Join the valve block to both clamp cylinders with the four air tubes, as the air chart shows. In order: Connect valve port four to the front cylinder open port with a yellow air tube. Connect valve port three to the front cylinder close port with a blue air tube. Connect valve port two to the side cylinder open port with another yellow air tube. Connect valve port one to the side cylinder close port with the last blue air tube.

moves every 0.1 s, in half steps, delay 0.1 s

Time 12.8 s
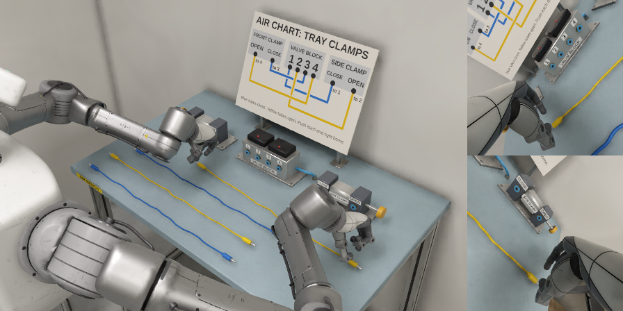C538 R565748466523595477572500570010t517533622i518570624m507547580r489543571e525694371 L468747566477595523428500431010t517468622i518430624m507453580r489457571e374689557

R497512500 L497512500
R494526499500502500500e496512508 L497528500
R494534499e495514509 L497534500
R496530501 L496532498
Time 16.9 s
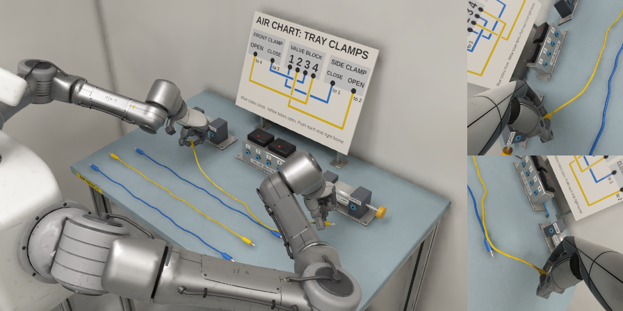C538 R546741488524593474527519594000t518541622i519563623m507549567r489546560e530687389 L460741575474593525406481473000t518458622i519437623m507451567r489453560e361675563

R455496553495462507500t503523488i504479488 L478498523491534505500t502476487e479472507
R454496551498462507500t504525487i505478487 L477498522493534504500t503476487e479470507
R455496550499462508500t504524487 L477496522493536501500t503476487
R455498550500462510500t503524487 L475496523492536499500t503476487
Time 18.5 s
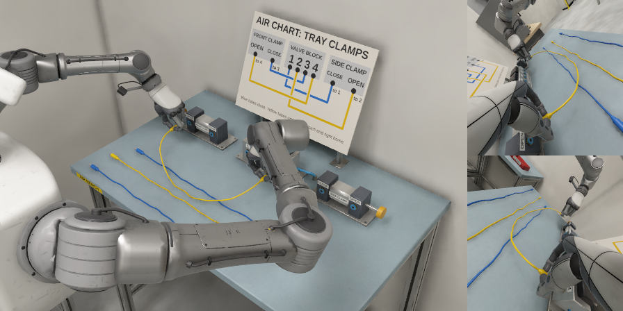C538 R515742534512599512428501570000t518542622i519563623m507549567r489546560e522687425 L447742598511598513425500566000t518458622i519437623m507451567r489453560e353672564

R524514535t504524487 L523512528500506500500t502476487e573514494
R524512526502498499500t504525487 L523510522500502500500t502476487e568512491
R517508514t504525487 L516506513t502478489i504520488
R508502504t504524487 L507502505t501483492i503515492r500500499
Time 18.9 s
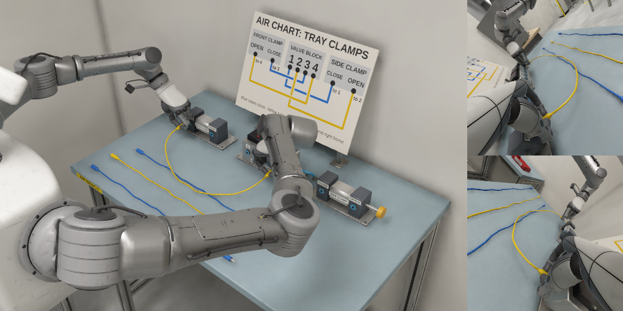C538 R519745541512598513427500568000t518542622i519563623m507549567r489546560e518687433 L451745604512599512427501568000t518458622i519437623m507451567r489453560e364674563

Rt503522488i504480488 Lt500489495i502510495m500500499r500499499
Rt503517491i503485492r500501500 Lt500489495
Rt502511495i502491496m500500499 Lt500489495
Rt502511495i501491496 Lt500489495m500500501r500501501
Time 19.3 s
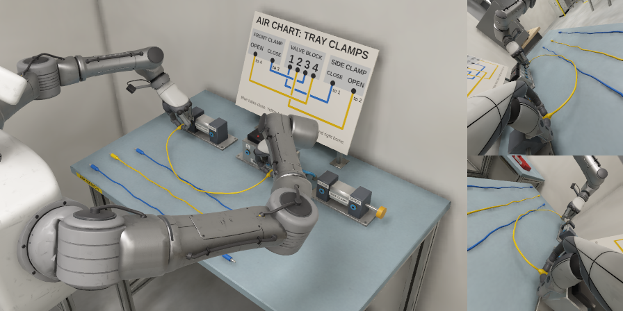C538 R519745541512598513427500568000t518542622i519563623m507549567r489547560e518687433 L451745604512599512427501568000t518458622i519437623m507451566r489452559e364674563

Rt502511495m500499500 Lt500489495
R500498497t502511495 L502496493t500489496
L502496493t500489496i501509496
Lt500489496
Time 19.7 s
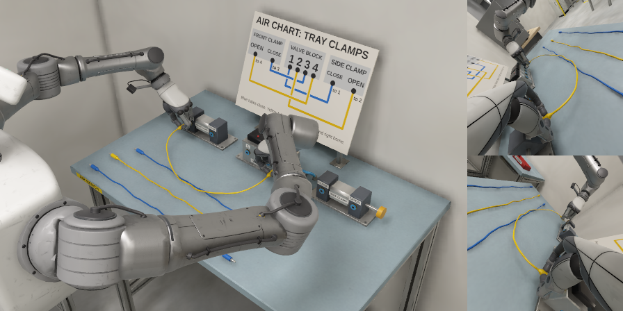C538 R520746541512598513427500568000t518541622i519563623m507548567r489547560e518687433 L452745604512599512427500568000t518458622i519437623m507451567r489453560e364674563

Lt500489495
Lt500489495
R500500497500502500500 Lt500489495
R502500499500506500500 L500498500500494500500t500489495
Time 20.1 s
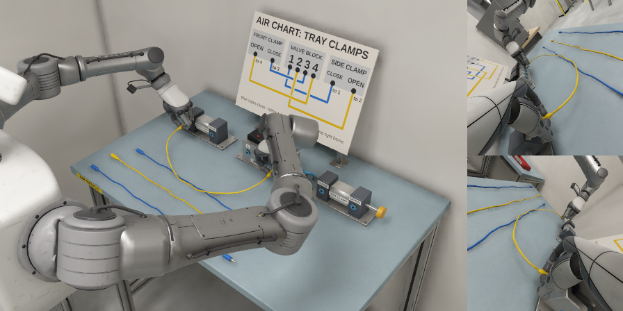C538 R520746541512598513427500568000t518541622i519563623m507548567r489547560e518687433 L452745604512599512427500568000t518458622i519437623m507451567r489453560e365674563

R501502502498508501500 L501500502500490503500t500489495
R501502502 L501502502t500489495
R504504502 L503502503500498500500t500489495
R506504501 L501502504t500489495
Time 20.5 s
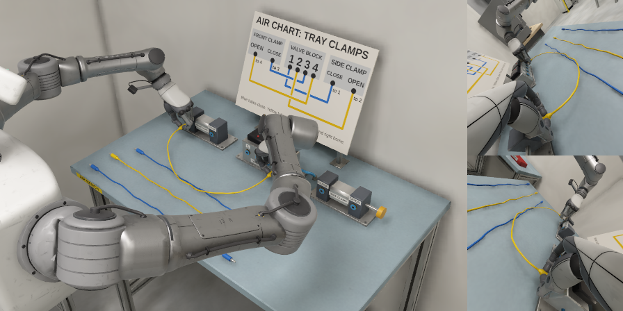C538 R520747542512599512430500571000t518541622i519563623m507548567r489547560e518688434 L452746605510599512424500565000t518458622i519437623m507451567r489453560e366675562

R504504502 L501502504t500489495
R504500502 L501500502t500489495
R507500502503502497500t502514494i502489495m500500501r500499501 L504498502t500489495
R508498504509502492500t503517492i503486493 L507496502505500496500t500489495
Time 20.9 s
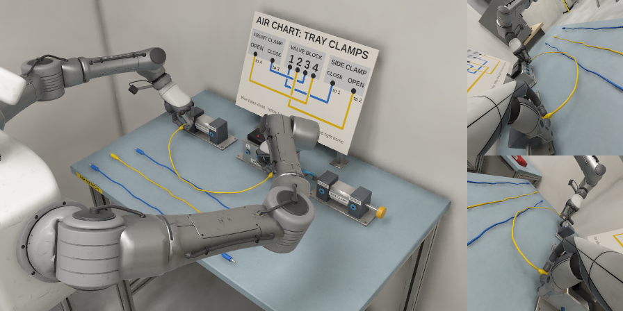C538 R521747542513598513430500571000t518541622i519563623m507548567r489547559e517688435 L453747606511599512424500565000t518458622i519437623m507451567r489453560e368675562

R505498503515500487500t503519491i503484491 L507496502506500495500t500489495
R504496502512500490500t503521489i503482489 L504496502505500496500t500487495i502511495
Rt503524488i504479488 Lt501485493i503513493
Rt504525487i505478487 Lt501482492i503516492
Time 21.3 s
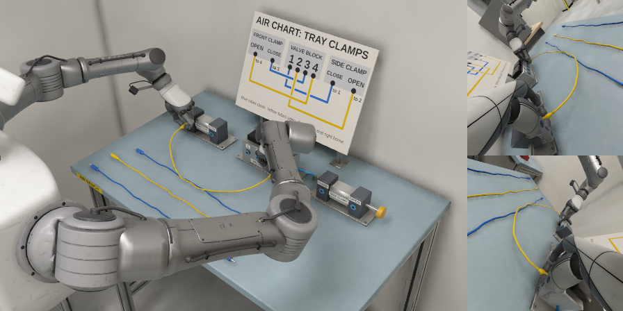C538 R522747543519596520430499571000t518542622i520562623m507548568r489546560e518690431 L453747607513598515424500565000t518458622i519437623m507451567r489453560e367675562

Rt504525487i503479487 Lt501480490i503518490
Rt504525487 Lt502478489i504520489
Rt504525487 Lt502475487i504522487
Rt504525487 Lt502478489i503520489
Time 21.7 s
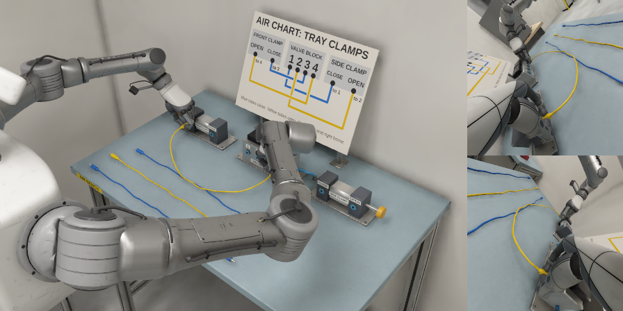C538 R522747543519596520430499571000t518542622i519563623m507548568r489546560e518690431 L454747607513598515424500565000t518458622i519437623m507451567r489453560e367675562

Rt504525487 Lt502475487i505522487
Rt504525487 Lt502475487
R502496499502500499500t504525487 L500496497502500499500t502475487
R504496502505502493500t504525487 L502496499503498497500t502475486i505522486
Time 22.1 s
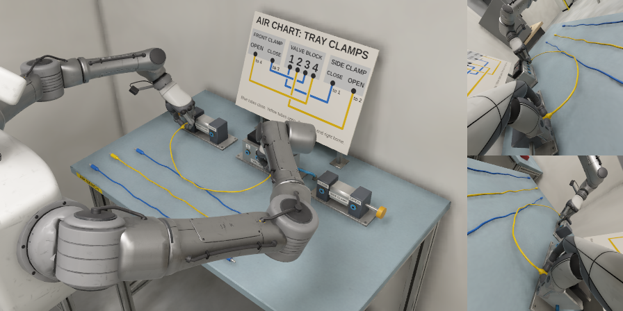C538 R522747543519596520430499571000t518542622i519563623m507548568r489546560e518690431 L454747607513598515424500565000t518458622i519437623m507451567r489453560e367675562

R504494505510504490500t504525487e503500497 L504496502503496497500t502475486
R508494506t504525487 L507496505504496499500t502475486
R509494508505500496500t504525486 L511496507t502475487
R512494511503500497500t504525486 L512496508t502475487
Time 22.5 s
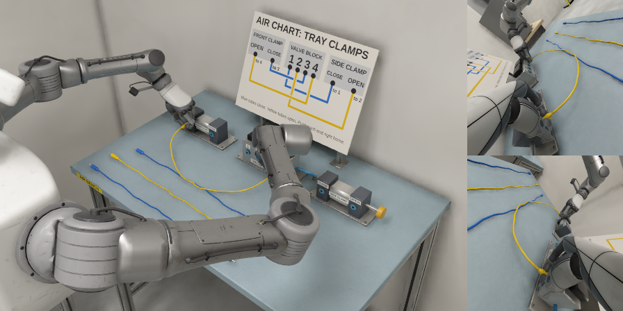C538 R522747544523594523431499572000t518542622i519563623m507548568r489546560e519690430 L454747608514598517422500563000t518458622i519437623m507451567r489453560e366676562

R513494513t504525486 L512496511t502475487
R514494514t504525486 L513496513t502475487
R512494511t504525486 L510496510t502475487
Rt503525487i505478486 Lt503475487
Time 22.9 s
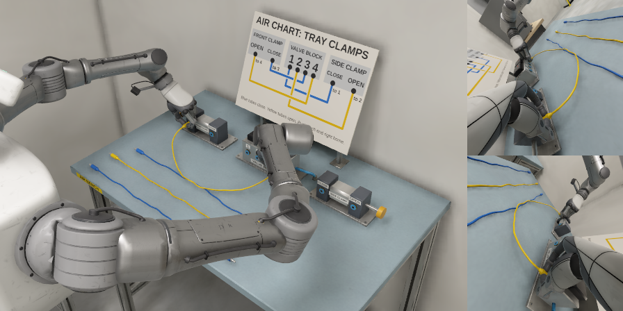C538 R523747545524594523431499572000t518541622i519563623m507548568r489546560e518690431 L455747609514598517423500563000t518458622i519437623m507451567r489453560e369676561

Rt503525487 Lt503475487
Rt503525487 Lt503475487
Rt503525487i505478486 Lt503475487
Rt503525487 Lt503475487
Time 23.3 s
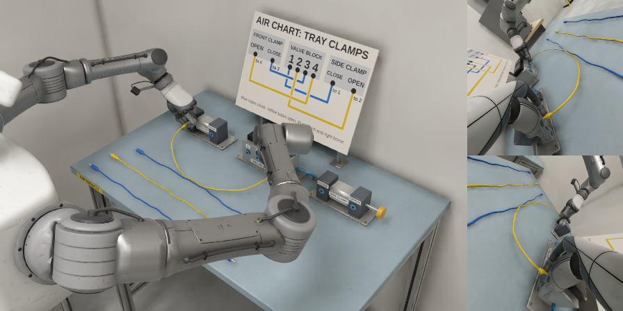C538 R523747545524594523431500572000t518541622i519562623m507548568r489546560e518690432 L455747609514598517423500563000t518458622i519437623m507451567r489453560e370676561

Rt503525487 Lt503475487
Rt503525487 Lt503475487
R507494505t503525487 L505496503t503475487
R502494499t503525487 L502496499t503475487
R500496497t503525487 L499496496t503475487
R499496496t503525487 L498496494t503475487
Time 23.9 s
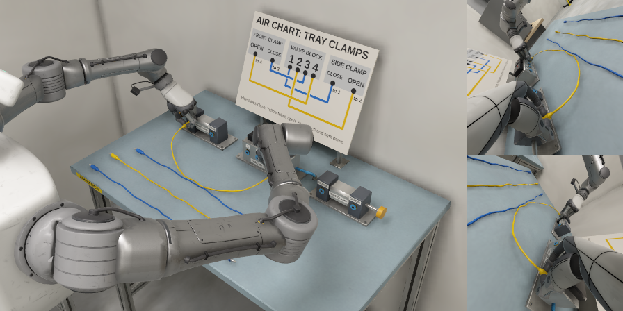C538 R523747545524594524431499572000t518541622i519562623m507548568r489546560e519690430 L455747609514597518422500563000t518458622i519437623m507451567r489453560e367676562

R499494496t503525487 L498496494t503475487
Rt503525487 Lt503475487
R499496496t503525487 Lt503475487
Rt503525487 Lt502480490i504517490
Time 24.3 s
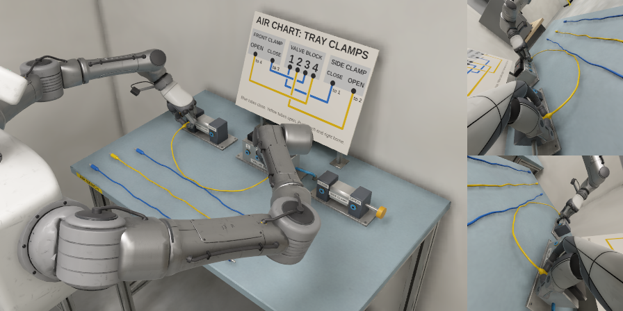C538 R523747545524594524431499572000t518541622i519563623m507548568r489546560e519690430 L455747608514597518422500563000t518458622i519437623m507451567r489453560e366676562

Rt502523489i504480488 Lt501486494i502512494m500500499r500499499
Rt502517492i503484492m500501499r500501499 Lt501489495i502509495
Rt501511495i502490495 L496494493t501489495
R499496496t501511495 Lt501489495
Rt501511495 L496496493t501486494i502512494m500500501r500501501
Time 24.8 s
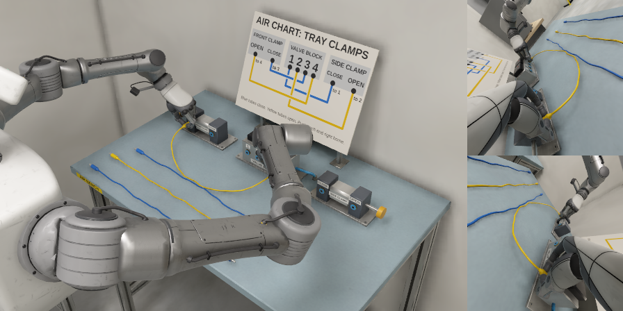C538 R523747545524594524431499572000t518541622i519563623m507549567r489547559e519690429 L455747608514597518422500563000t518459622i519437623m507451567r489453559e365676562

Rt501511495 Lt502483492i503514492
Rt501511495m500499501r500500501 Lt502481491i503517491
Rt501511495 Lt502478489i503519489
Rt501506498i501494498 Lt501488495i499511494
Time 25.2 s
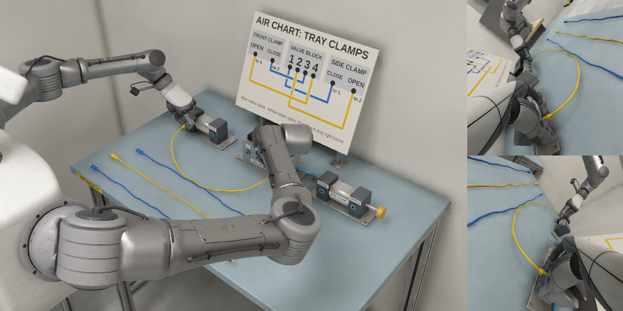C538 R523747545524594524431499572000t518541622i520563623m507548568r489547560e519690429 L455747608514597518422500563000t518459623i525439622m507451567r489454560e365676562

Rt500501500i500499500m500501499r500500499 Lt500498499i495500500
Rt500499500i500501500 Lt500500499i497498501
Lt500500499i499498500
Rt500499499i500501499 Lt500501500i499498500
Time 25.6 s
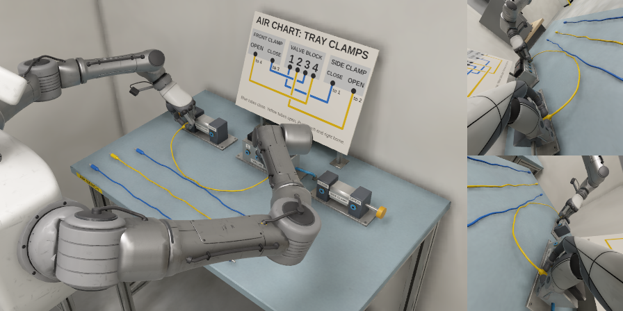C538 R523746544524594524431499572001t518540622i519564623m507549567r489547559e519690429 L454747608514597518422500563000t518460622i520436623m507451568r489454560e365676562

Rt500499500 Lt500501500i499498500
Rt499495500i499504500 Lt499505500i498495500
Rt499493500i499506500m500499505r500498505 Lt498509500i498494500m500501505r500502505
Rm500497508r500497507 Lt499507500m500502508r500501506
Ri499502501m500500508r500499506 Lt500503500i500499501m500502508r500501506
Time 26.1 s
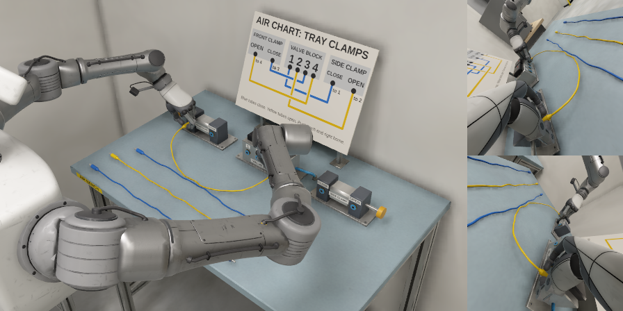C538 R523747545524594524431499572009t517534622i519569623m507548569r489546562e519690429 L454747608514597518422500563009t517467622i518431623m507452570r489455563e365676562

R496490495i500499501m500500507r500499506 L496488495m500500506r501501506
R494474492m500500506r500499505 L494474492m500500505
R492460484500504500500i500499500m500500502r500499504 L487460487500496500500r500501503e479476507
R490454472500514500500m500500502 L481454480500486500500e455468509
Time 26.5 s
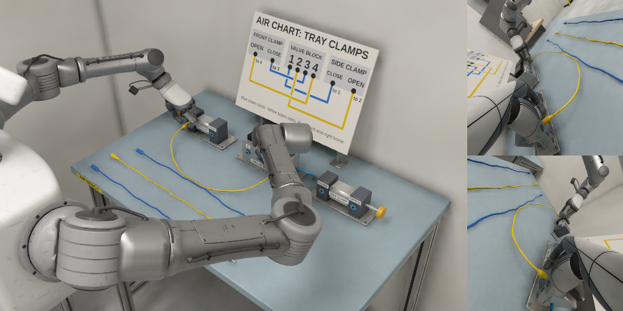C538 R522743544524594524431499573010t517532622i518570624m507547579r489544570e521688427 L454744607514597518422500563010t517468622i518431624m507453579r489456570e361673563

R491460461500524500500r500500501 L472458476502476499500e438466510
R491478455500530500500 L468474474503468500500r500500501
R494492455500536503500 L468488477503464500500
R496502457500538503500 L471498480503462500500
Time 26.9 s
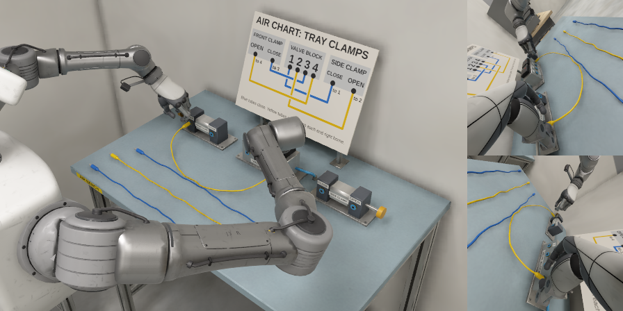C538 R521737536528594519446500584010t517532622i518570624m507547580r489544571e524690418 L448737603510597522412498547010t517468622i518431624m507453580r489457571e346665565

R497502456500538500500 L472502482503462500500
R497502456500538500500 L472502479502462499500
R497502456500538500500 L471500477502462499500
R497502456500536500500 L469502479503462500500
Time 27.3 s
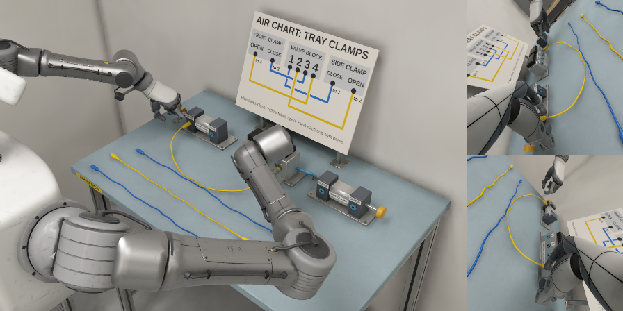C538 R521737527531594510471499596010t517532622i518570624m507547580r489544571e524697410 L441737600503597525402498520010t517468622i518431624m507453580r489456572e336661564

R497502456499536498500 L471502480504464499500
R498504457499538498500 L473502480504464499500
R498502457500538500500 L472502482504462499500
R498502457500538500500 L472502482503462500500
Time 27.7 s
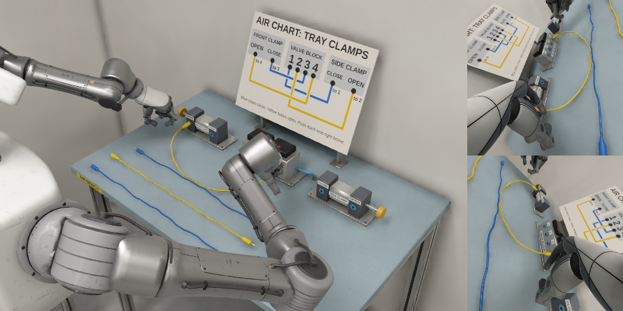C538 R520738517533594502499499600010t517532622i518570624m507547580r489544571e521703405 L435738596496596527400498493010t517468622i518431624m507453580r489456572e328665562

R498502457497538500500e489518493 L472500482503462500500
R498502457497538500500e490516498 L472500482503462500500
R497504456497538500500e490518498 L472502482503462500500
R497504456497538500500 L472502482504462502500
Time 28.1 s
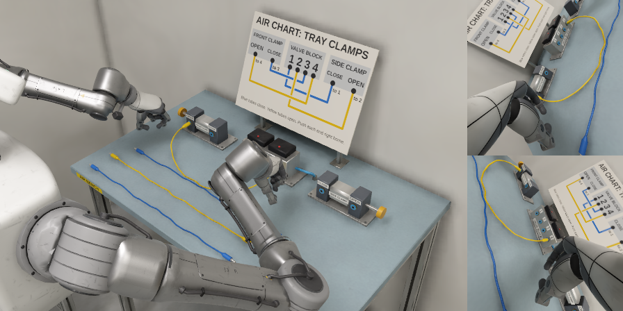C538 R520738508531595493527499596010t517532622i518570624m507547580r489544571e519707403 L429738592489596527406498466010t517468622i518431624m507453580r489456572e324670560

R498504457497536500500 L471504480504462502500
R500504456497536500500 L472504482504462502500
R500508456497538500500 L472510482504462502500
R500520459497536500500 L475518482504464502500
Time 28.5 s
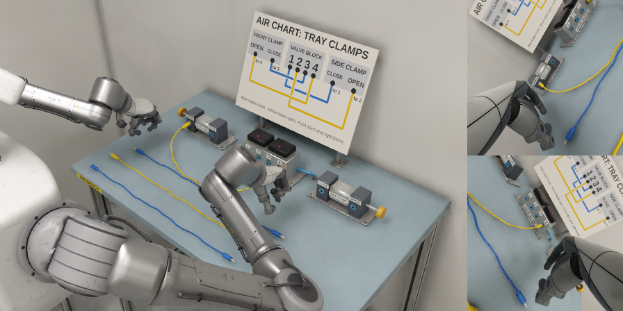C538 R520739499528595484552499586010t517532622i518570624m507547580r489544571e516712402 L422739589481595525419500441010t517468622i518431624m507453580r489456572e323675559

R499530467497528500500 L477528485501472502500
R499538477497518500500 L485534489501482502500
R498532488 L492532494501490502500
R499518496500502500500
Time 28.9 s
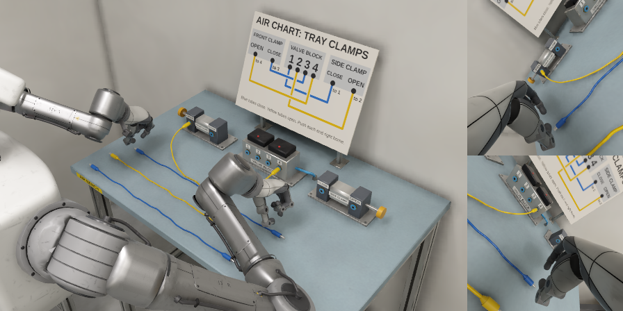C538 R520746493524595479566500575010t517532622i518570624m507547580r489544571e513717400 L418746586477595522432500427010t517468622i518431624m507453580r489456572e325681558

hold
hold
hold
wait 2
L501500502
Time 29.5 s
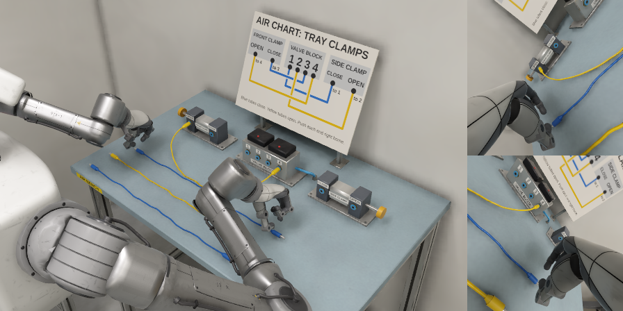C538 R520747493524595479566500575010t517532622i518570624m507547580r489544571e513717400 L418747586476595522432500427010t517468622i518431624m507453580r489456572e325681558

hold
hold
hold
R497512497 L502512499
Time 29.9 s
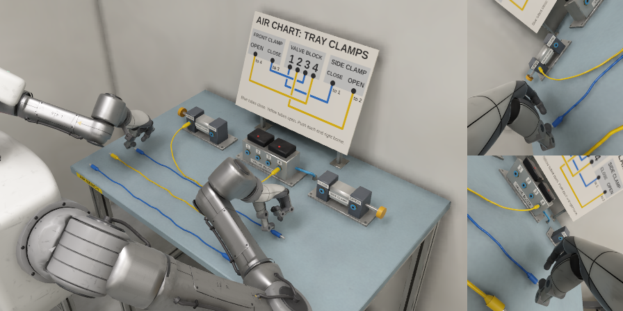C538 R520747493524595479566500575010t517532622i518570624m507547580r489544571e513717400 L418747587476595522432500427010t517468622i518431624m507453580r489456572e325681558

R497528497 L502528499
R500536497 L502536499
R500534497e495506497 L502534499
R499528496 L500528497
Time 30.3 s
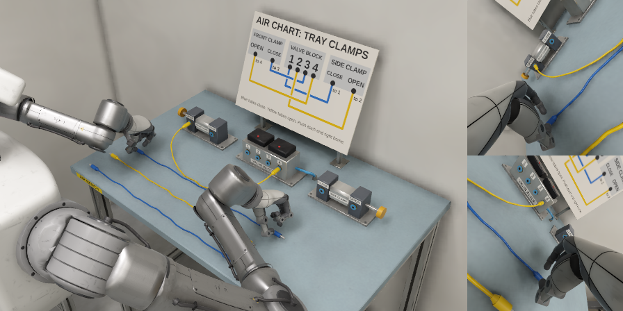C538 R520754493524595478566500575010t517532622i518570624m507547580r489544571e511719399 L419754587476595522432500427010t517468622i518431624m507453580r489456572e326686557

R499522496 L500520497
R499512498 L500510497
hold
hold
